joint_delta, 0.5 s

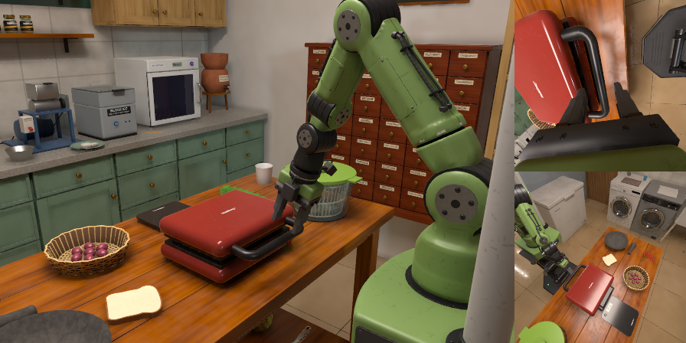R joints 1 32 -16 127 -13 4 -101, 407 -64 145, 31 0 -95, -95 0 -31, 50. Torso joints 330. Camera -120 688 559, 61 -74 -30, -77 -64 0

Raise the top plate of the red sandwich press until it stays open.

R517616518501479332491468
